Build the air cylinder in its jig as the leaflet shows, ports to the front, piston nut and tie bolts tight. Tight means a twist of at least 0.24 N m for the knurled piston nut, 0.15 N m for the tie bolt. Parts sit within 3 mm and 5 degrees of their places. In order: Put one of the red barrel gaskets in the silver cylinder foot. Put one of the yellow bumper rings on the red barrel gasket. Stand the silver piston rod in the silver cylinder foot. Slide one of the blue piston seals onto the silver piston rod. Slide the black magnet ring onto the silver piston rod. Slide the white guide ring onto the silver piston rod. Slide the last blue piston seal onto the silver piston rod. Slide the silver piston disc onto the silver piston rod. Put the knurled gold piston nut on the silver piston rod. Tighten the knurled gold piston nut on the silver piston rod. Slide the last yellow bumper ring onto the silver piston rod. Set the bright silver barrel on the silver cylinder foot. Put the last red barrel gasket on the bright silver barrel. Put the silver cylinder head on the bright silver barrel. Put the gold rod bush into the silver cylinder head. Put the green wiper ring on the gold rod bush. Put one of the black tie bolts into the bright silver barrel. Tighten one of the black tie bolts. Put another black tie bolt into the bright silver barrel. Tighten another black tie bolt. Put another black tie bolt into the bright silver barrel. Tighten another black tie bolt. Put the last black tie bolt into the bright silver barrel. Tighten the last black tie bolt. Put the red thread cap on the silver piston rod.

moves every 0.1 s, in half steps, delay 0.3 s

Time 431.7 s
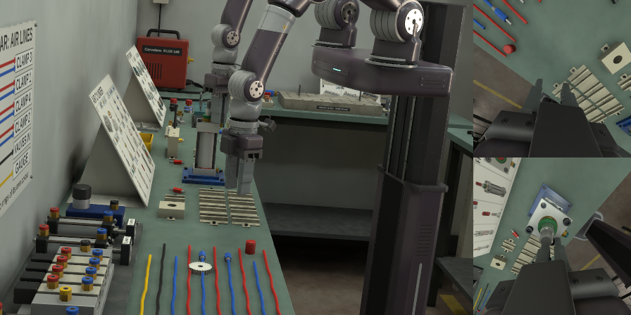C513 R494596754500600500583500556012e521476771 L509614649500600500442500582039e539497670

R505500503500458500506
R507500504500410500500
R505498503500390500500
R507498504500386500500
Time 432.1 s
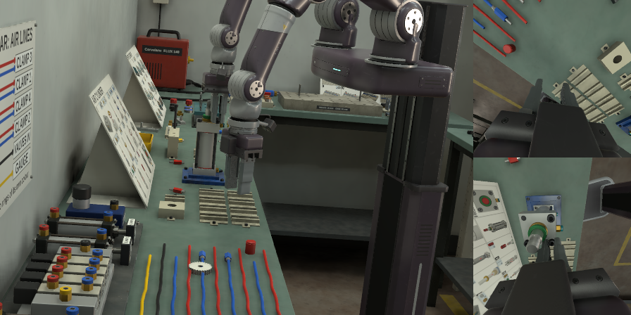C513 R493596754500600500596500527026e521476771 L509614649500600500442500582039e539497670

R506498506500390500500
R503498507500400500500
R503498507500436500500
R501500506500482500482
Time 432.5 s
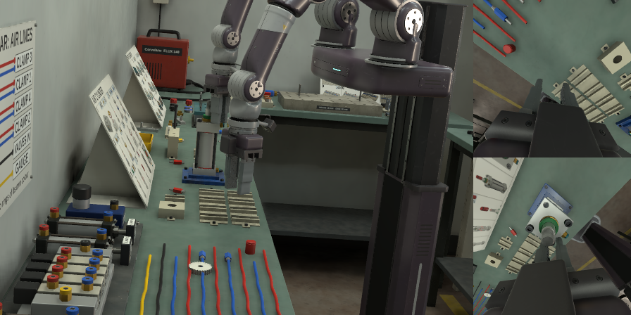C513 R494596755500600500554500584018e521476771 L509614649500600500442500582039e539497670

R499500502500542500500
R500500500500592500500
R500498500500612500500
R500498500500616500500
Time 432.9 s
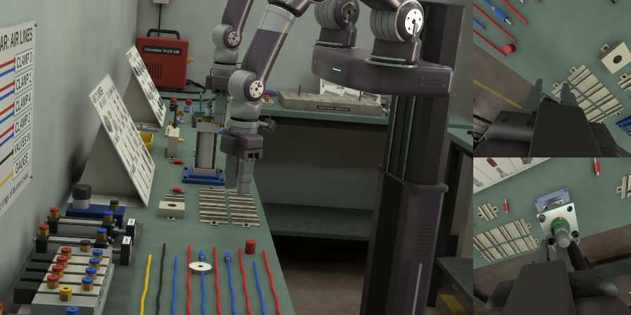C513 R494596755500600500509500600012e521476772 L509614649500600500442500582039e539497670

R499498502500614500500
R499498502499604502500
R499498502499568502500
R502498501500528500500
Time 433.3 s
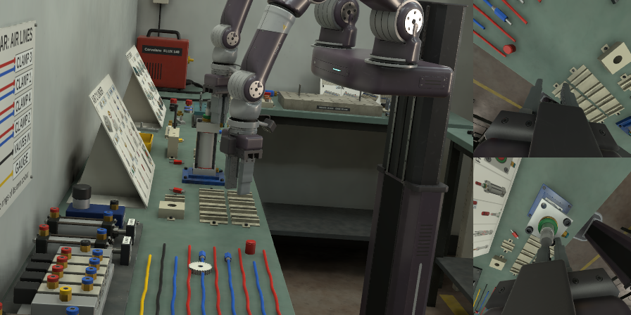C513 R494596754500600500576500565013e521476771 L509614649500600500442500582039e539497670

hold
hold
R503498502500502500515
R503498502500502500508
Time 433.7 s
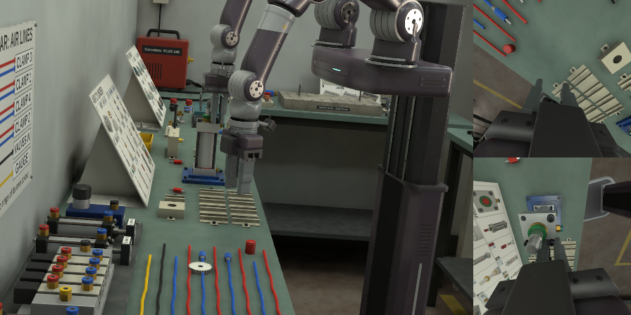C513 R493596754499600500598500519012e521476771 L509614649500600500442500582039e539497670

R502492501
R501462503
R501428506498498499500
R499410512500494500500
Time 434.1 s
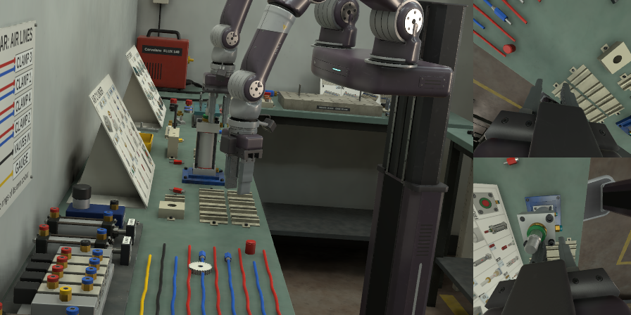C513 R493596754500600500598500518020e521476771 L509614649500600500442500582039e539497670

R494410523500490500500
R483442551500482500500
R468480580501474498505
R462506597501472498500
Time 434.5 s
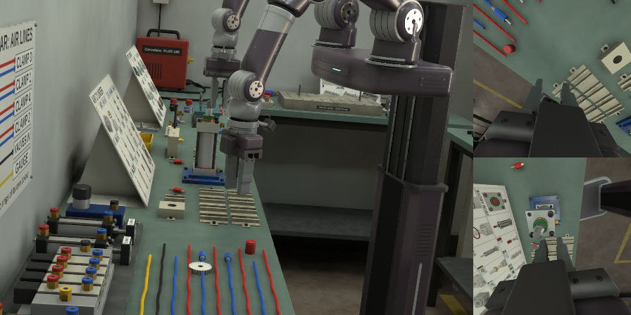C513 R493583755499600500598501520020e526466775 L509614649500600500442500582039e539497670

R459518600501472498500
R462522600502472501500
R465520599502470501500
R468520601502470501500
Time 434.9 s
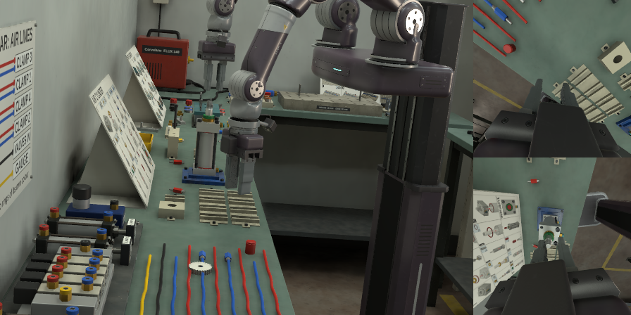C513 R486577773500600499592500539025e523463788 L509614649500600500442500582039e539497670

R466520605502472501504
R463520603502472501500
R462520600502470501500
R462520600502470501500
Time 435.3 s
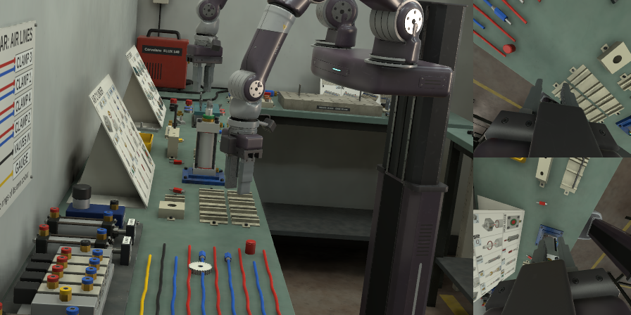C513 R479581792500600499583500556025e518466797 L509614649500600500442500582039e539497670

R464522601503472502500
R465520599503472502500
R465518599502470501500
R467518600502470501500
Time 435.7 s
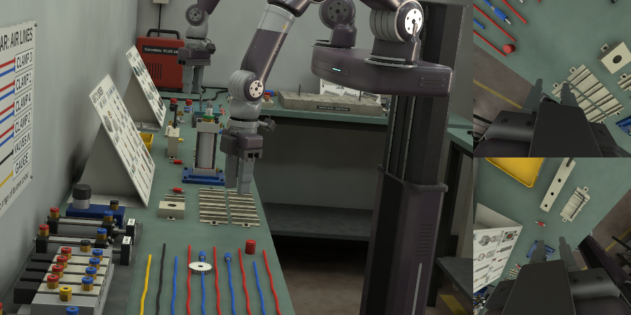C513 R469586816501600499566500575029e511475813 L509614649500600500442500582039e539497670

R468520599502472501500
R470516588502476501500
R475512573502480501500
R487506542501488503500
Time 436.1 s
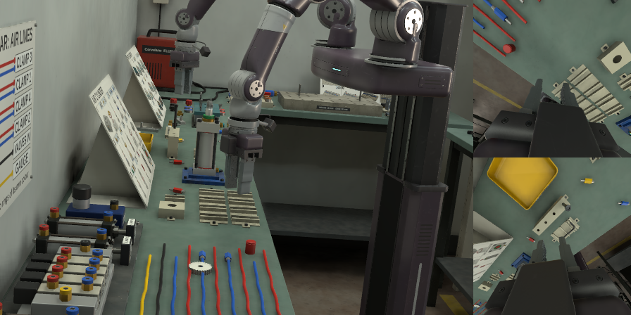C513 R461591838501600499548500588029e507485826 L509614649500600500442500582039e539497670

hold
R502498501
hold
hold
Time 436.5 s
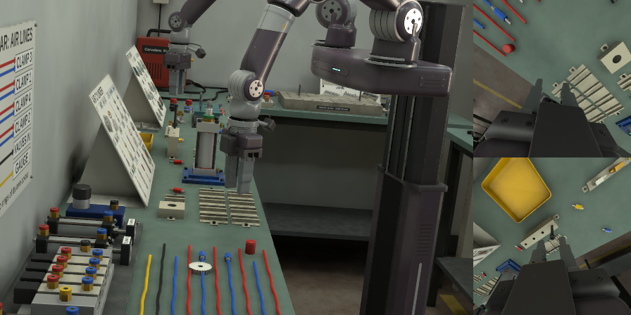C513 R456593851500600499537501593029e506491831 L509614650500600500442500582039e539497670

R502498501
R500498500
R501498498
hold
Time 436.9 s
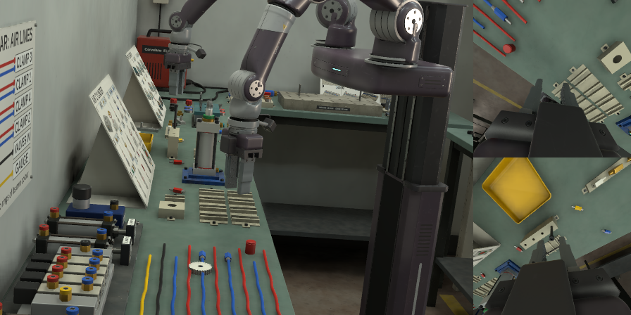C513 R456593850500600499537501593029e506491831 L509614649500600500442500582039e539497670

hold
hold
R501526498
R501554498503500499500
R501548498
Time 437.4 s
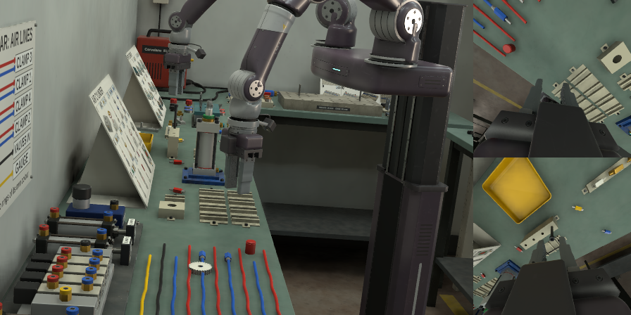C513 R456593850500600499537501593029e505491831 L509614649500600500442500582039e539497670

R501528498
R503510499
hold
hold
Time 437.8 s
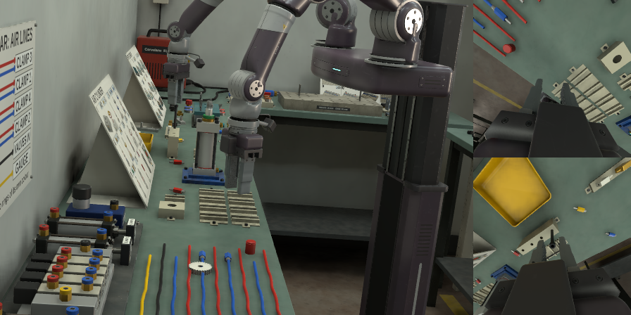C513 R456603850501600500537499593029e503498831 L509614649500600500442500582039e539497670

R503498499499500502471
hold
hold
hold
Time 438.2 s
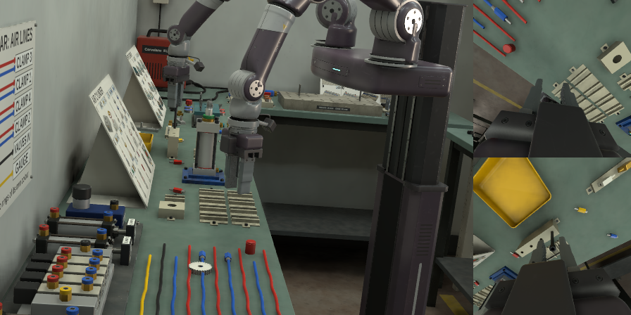C513 R456603850500600501537499593029e503498831 L509614649500600500442500582039e539497670

hold
hold
hold
hold
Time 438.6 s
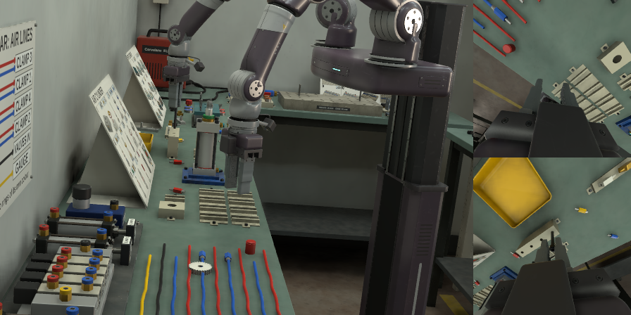C513 R456603850500600500537500593012e503498832 L509614649500600500442500582039e539497670

hold
hold
hold
R504498498
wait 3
R504462501
R506426502
R504404501
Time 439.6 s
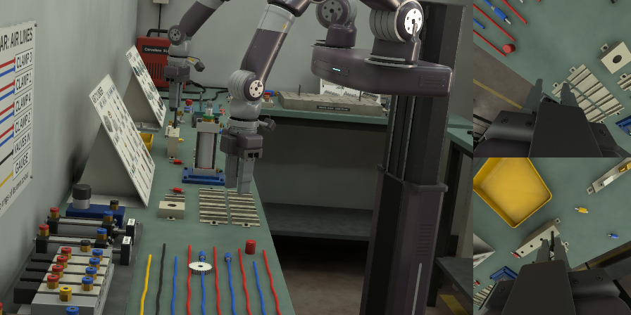C513 R456603850500600500537500593012e504498831 L509614649500600500442500582039e539497670

R503400492
R509412468501496498500
R517428442501492498500
R523444422498492499500
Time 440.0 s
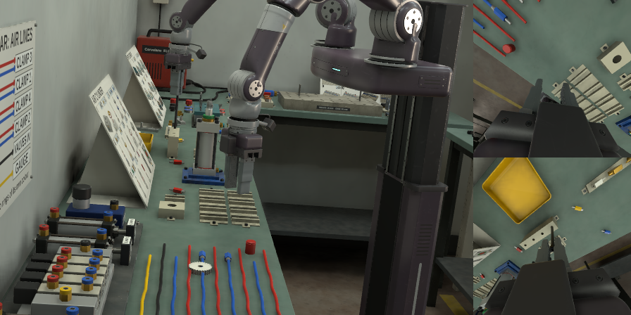C513 R456591850499600500537500593012e506488831 L509614650500600500442500582039e539497670

R528458411498492499500
R531466407498492499500
R532468406498492499500
R532468406498492499500
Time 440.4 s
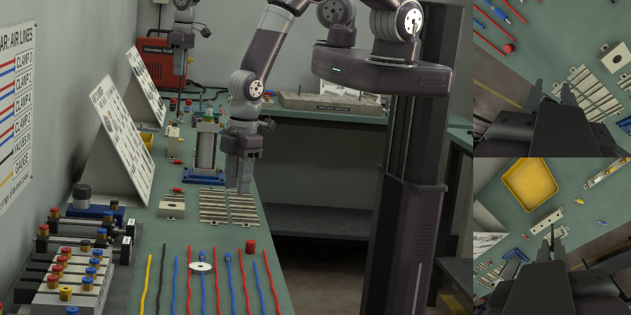C513 R460574836499600501532500595012e513471820 L509614649500600500442500582039e539497670

R532466409498492499500
R531464410498492499500
R530464409498492499500
R528464408498492499500
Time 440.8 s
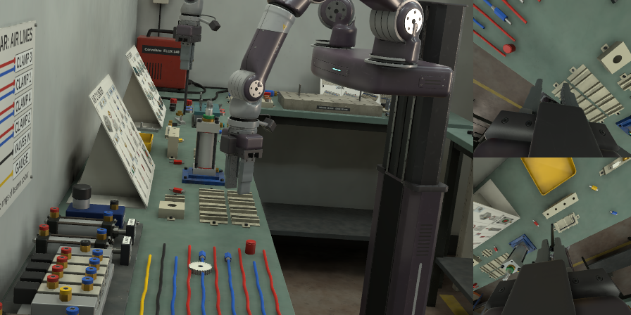C513 R466567816499600501527499596012e519462809 L509614649500600500442500582039e539497670

R531462407498492499500
R530464409498492499500
R528468411498492499500
R530474409498490499500
